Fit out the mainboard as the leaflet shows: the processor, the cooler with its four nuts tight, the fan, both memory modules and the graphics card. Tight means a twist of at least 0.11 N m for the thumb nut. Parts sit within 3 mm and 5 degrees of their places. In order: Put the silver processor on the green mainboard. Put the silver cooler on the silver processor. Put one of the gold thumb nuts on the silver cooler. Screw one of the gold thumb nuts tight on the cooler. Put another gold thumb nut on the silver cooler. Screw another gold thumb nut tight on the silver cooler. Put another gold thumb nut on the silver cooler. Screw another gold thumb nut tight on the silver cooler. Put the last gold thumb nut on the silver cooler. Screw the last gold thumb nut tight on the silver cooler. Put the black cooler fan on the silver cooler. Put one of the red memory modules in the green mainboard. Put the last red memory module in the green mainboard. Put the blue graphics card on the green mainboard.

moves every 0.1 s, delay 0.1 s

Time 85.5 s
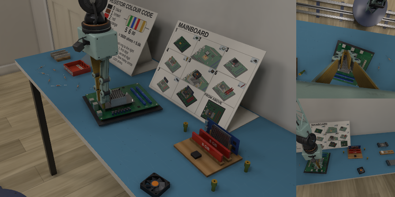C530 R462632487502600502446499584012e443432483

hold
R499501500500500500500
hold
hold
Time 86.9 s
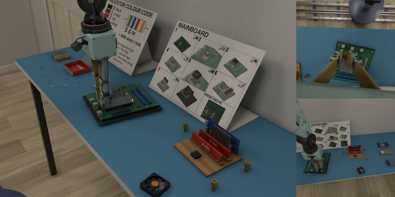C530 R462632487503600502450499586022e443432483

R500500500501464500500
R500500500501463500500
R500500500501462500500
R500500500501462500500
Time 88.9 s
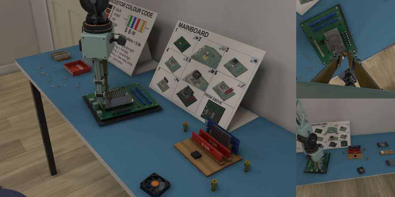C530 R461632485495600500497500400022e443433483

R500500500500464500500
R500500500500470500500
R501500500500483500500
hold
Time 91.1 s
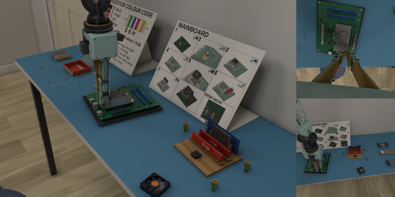C530 R462632485495600498539500408012e443433483

R500500500500536500500
R500500500500536500500
R500500500500536500500
R500500500499535500500
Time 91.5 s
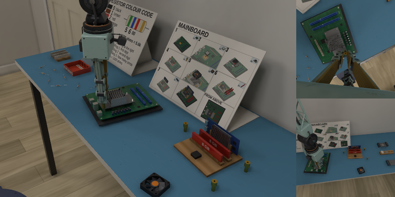C530 R461632485495600501487500401012e443433482

R500500500499535501500
R500500500500536501500
R499500500500537500500
R499500500499536500500
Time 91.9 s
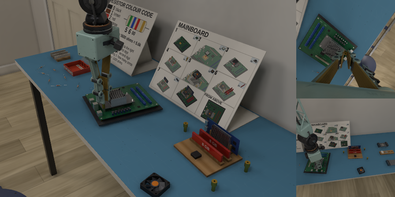C530 R461632485496600503439500421012e443433482

R499500500499535500500
R499499500500535500500
R500499499500536500500
R500499499500536501500
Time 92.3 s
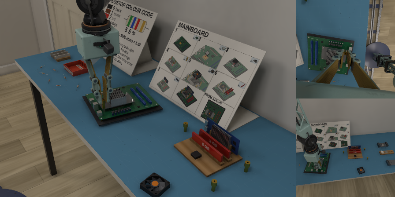C530 R461632486498600504407500462012e443432482

R500499499500536501500
R500499500500536500500
R500499500499536500500
R500499501499536500500
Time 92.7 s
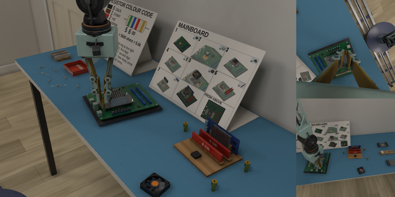C530 R461632486500600505401499514012e443432482

R500499501500536500500
R500499500500536500500
R500499500500537501500
R500499500499536501500
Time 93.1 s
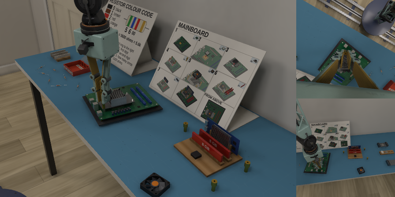C530 R461632486502600504421499562012e443432482

R500499500499528501500
R500499500500515500500
R499499500500504500500
R499499500500500500500
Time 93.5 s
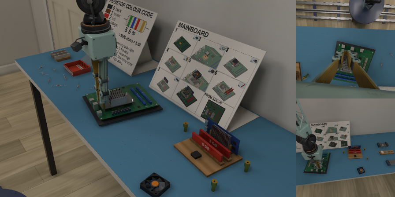C530 R462632486503600503451499587012e443432483

hold
hold
hold
R500500500500500500515
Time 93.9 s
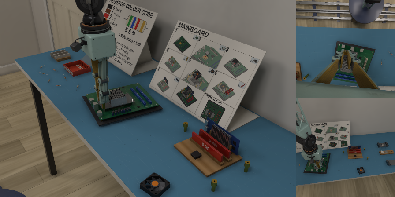C530 R462632486503600503451499587012e443432483

R500500500500500500509
hold
hold
hold
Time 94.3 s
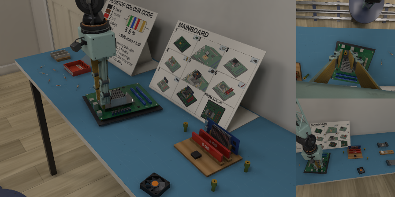C530 R462632487503600503451499587026e443432483

hold
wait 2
R500500500500500501500
hold
R500500500500500502500
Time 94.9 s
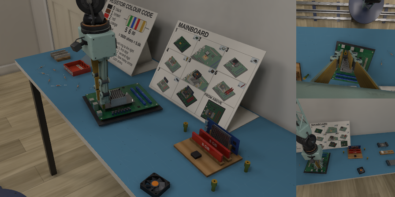C530 R462632487503600503451499587022e443432483

hold
hold
hold
R500500500500498500500
R500500500500485500500
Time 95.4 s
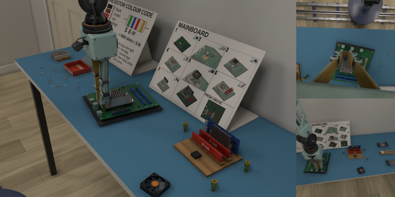C530 R462632487501600503451498587022e443433483

R500500500500472500500
R500500500500465499500
R500500500500464499500
R500500500500464500500
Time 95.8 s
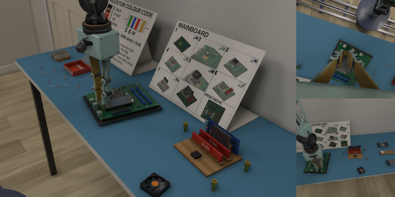C530 R461632486501600503425498566022e443433483

R500500501500464500500
R500500500500464500500
R499500500500464500500
R500500500500464500500
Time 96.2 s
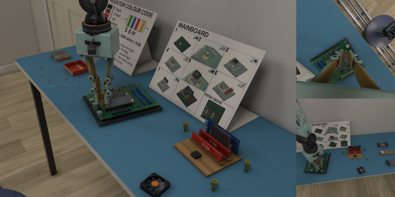C530 R461632486499600503402499519022e443433483

R500501500500464500500
R500500500501464500500
R501500499501464500500
R501500500500463500500
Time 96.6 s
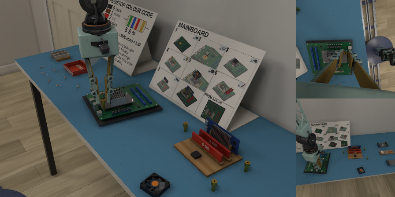C530 R460632486498600503405499468022e443433483

R500500500500463500500
R500500500500464500500
R500500499500464500500
R500500500500464500500
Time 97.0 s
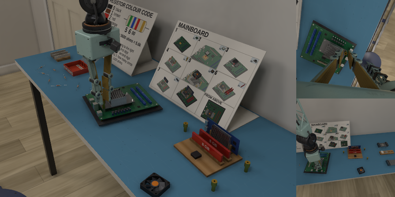C530 R461632485497600501435499424022e443433483

R500500501500464500500
R500500500501464500500
R500500500501464500500
R500500500500463500500
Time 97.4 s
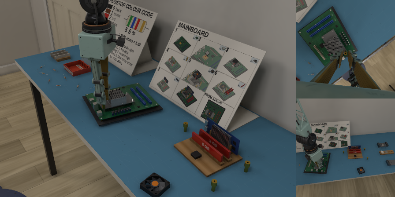C530 R461632485496600500481499402022e443433483

R499500500500463500500
R500500500500464500500
R500500499500469500500
R500500500500482500500
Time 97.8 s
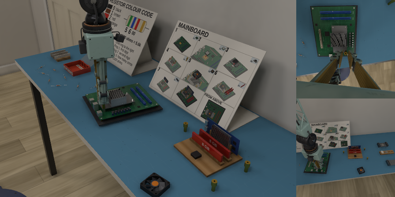C530 R461632484497600499534500406022e443433483

hold
hold
hold
hold
R500500501500500500478
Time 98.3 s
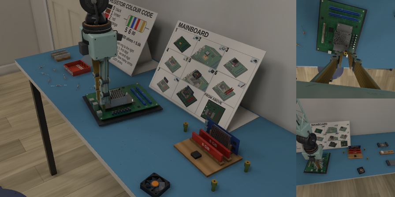C530 R462632484497600498549500413022e443433483

hold
R500500500
hold
hold
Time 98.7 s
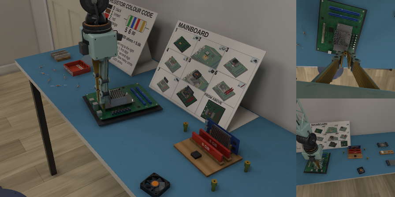C530 R462632485497600498549500413013e443433483

hold
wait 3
R500500500500504500500
R500500500500518500500
R500500500500530500500
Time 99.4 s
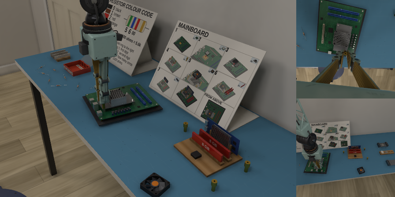C530 R462632485497600498545500411013e443433483

R500500500500535500500
R500500500500536500500
R500500500500536500500
R500500500500536500500
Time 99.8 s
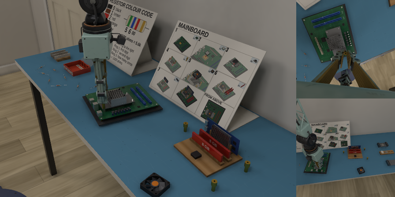C530 R461632485496600500495500400013e443433483

R500500500500536500500
R500500500499536500500
R500500500499536500500
R500500500500537500500
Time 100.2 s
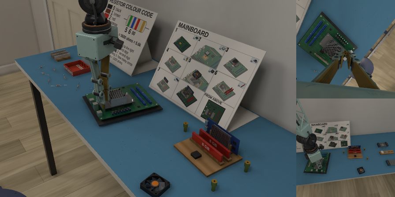C530 R461632485497600501447499415013e443433483

R500499500500537500500
R500499500500536500500
R500499500499536501500
R499499500500536501500
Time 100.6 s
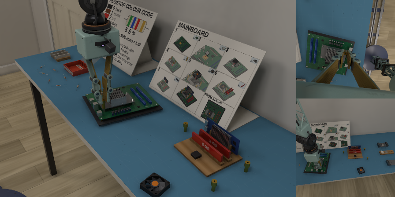C530 R461632486498600503411499455013e443433483

R499499500500536500500
R499499500500536500500
R500499500499536500500
R500499500499536500500
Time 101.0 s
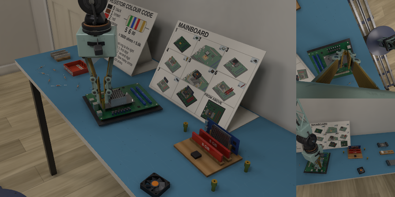C530 R461632486499600503400499506013e443433483

R500499500500536500500
R500499500500537500500
R500499500500536500500
R500499500500536500500
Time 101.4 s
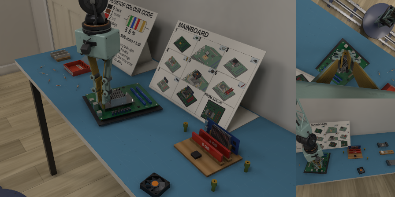C530 R461632486501600503417499556013e443433483

R500499500500536500500
R500499500500529500500
R500499500500515500500
hold
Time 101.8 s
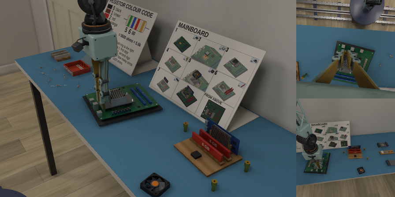C530 R462632486502600503450498587013e443433483

hold
hold
R500500500500500500514
R500500500500500500509
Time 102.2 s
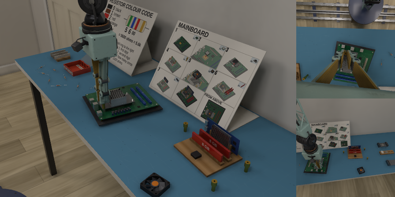C530 R462632487502600502451499587013e443433483

hold
hold
hold
hold
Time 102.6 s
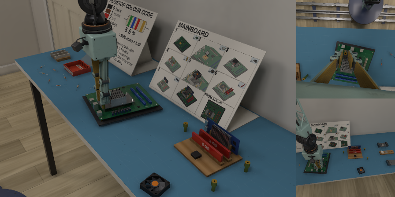C530 R462632487502600503451499587022e443433483

hold
R500500500500493500500
R500500500500480500500
R500500500500469500500
R500500500500464500500
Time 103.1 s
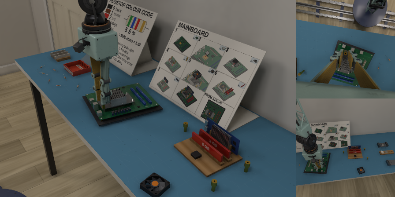C530 R461632486501600503436499577022e443433483

R500500500500463500500
R500500500501464500500
R500500500501464500500
R500500500500463500500
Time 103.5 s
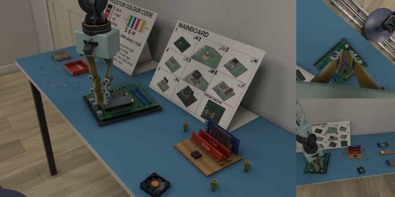C530 R461632486500600504406499535022e443433483

R500500500500463500500
R500500500500464500500
R500500499501464500500
R500500500501464500500
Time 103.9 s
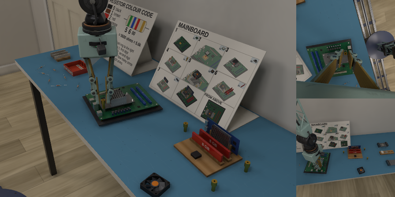C530 R461632486498600503402499481022e443433483

R500500500500463500500
R500500501500463500500
R500500501500464500500
R500500500500464500500
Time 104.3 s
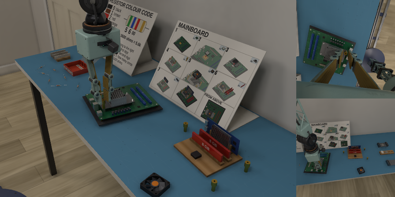C530 R461632485496600502425499434022e443433483

R500500500500464500500
R500500500501465500500
R500500500501464500500
R500500499500464500500
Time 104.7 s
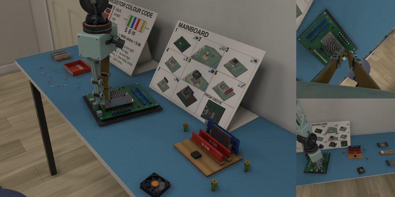C530 R461632485496600501467499406022e443433483

R500500500500463499500
R500500500500464499500
R500500500500464500500
R500500500500464500500
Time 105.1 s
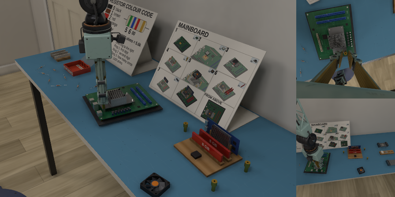C530 R461632485497600499520500402022e443433483

R500500500500473500500
hold
R500500500500498500500
hold
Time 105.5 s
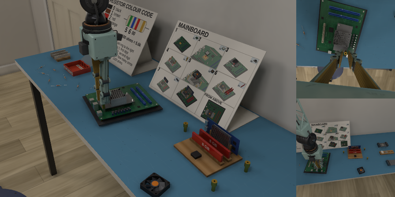C530 R462632485497600498549500413022e443433483

hold
hold
R500500500500500500478
hold
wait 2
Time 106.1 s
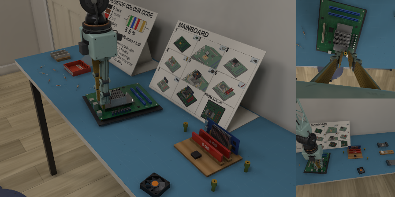C530 R462632484497600498549500413020e443433483

hold
hold
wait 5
R500500500500503500500
R500500500500516500500
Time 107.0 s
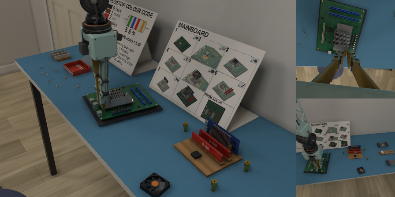C530 R462632484497600498549500413012e443433483

R500500500500529500500
R500500500500535500500
R500500500500536500500
R500500500500536500500
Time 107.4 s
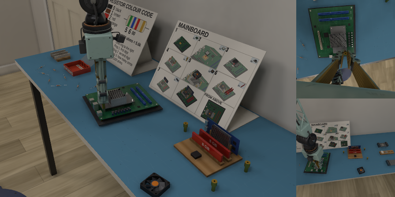C530 R461632485497600499516500401012e443433483

R500500500500536500500
R500500500500536501500
R500500500500536501500
R500500500500536500500
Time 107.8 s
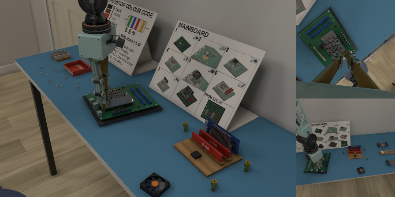C530 R461632485496600501464500407012e443433483

R500500500499536500500
R500500500499535500500
R500500500500536501500
R500500500500537500500
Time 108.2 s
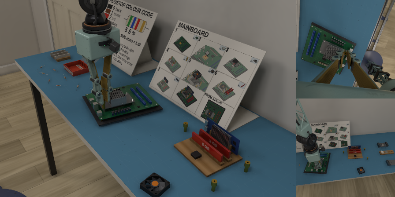C530 R461632485497600502422499437012e443433483

R500500500499536500500
R500500500499536500500
R500500500500536500500
R500500500500536500500
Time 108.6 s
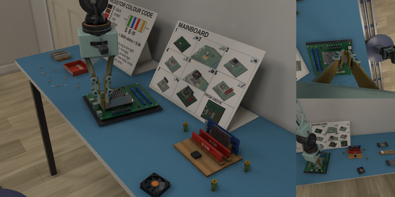C530 R461632486498600503401499485012e443433483

R500499500500536500500
R500499500500536500500
R500499500500536500500
R500499501499536500500
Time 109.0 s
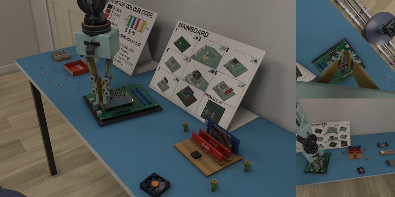C530 R461632486500600504407499537012e443433483

R500499501500536501500
R500499500500536501500
R500499500500531500500
R499499500500517500500
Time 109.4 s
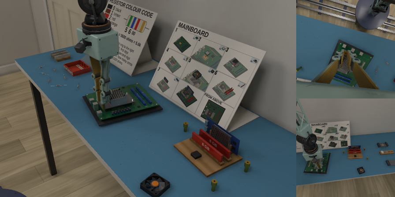C530 R462632487501600503438498579012e443433483

hold
hold
R500500500500500500515
R500500500500500500509
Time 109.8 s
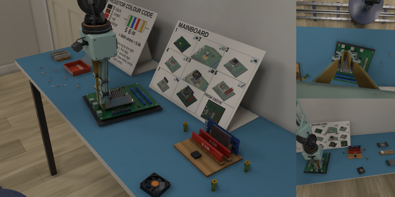C530 R462632487502600503451499587012e443433483

hold
hold
hold
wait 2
R500500500500494500500
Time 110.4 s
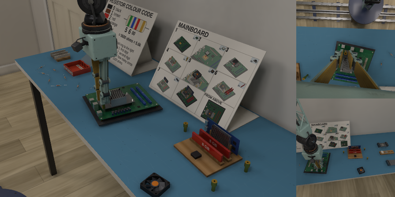C530 R462632487502600503451499587022e443433483

R500500500500481500500
R500500500500469500500
R500500500500464500500
R500500500501464500500
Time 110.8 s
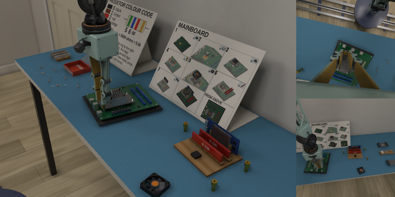C530 R461632486501600503431499572022e443433483

R500500500501464500500
R500500500500463500500
R500500500500463500500
R500500500500464500500
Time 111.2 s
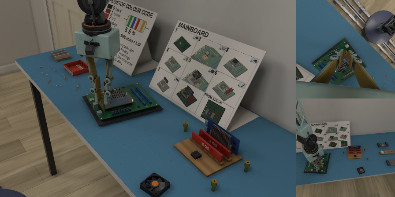C530 R461632486499600504404498528022e443433483

R500500499501464500500
R500500500501464500500
R500500500500463500500
R500500500500463499500
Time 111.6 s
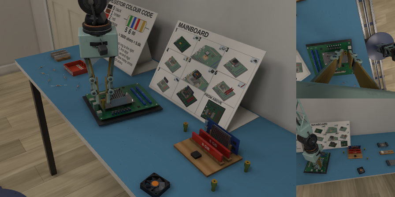C530 R461632486497600504403498476022e443433482

R500500501500464500500
R499500500500465500500
R500500500500465500500
R500500500500464500500
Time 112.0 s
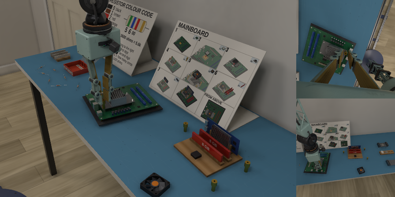C530 R461632485496600502429499430022e443433483

R500500500501464500500
R500500500501464500500
R500500499500463500500
R500500500500463500500
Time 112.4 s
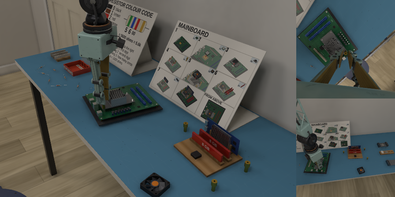C530 R461632485496600501473500404022e443433483

R500501501500464500500
R500500500500464500500
R500500500500464500500
R500500500500472500500
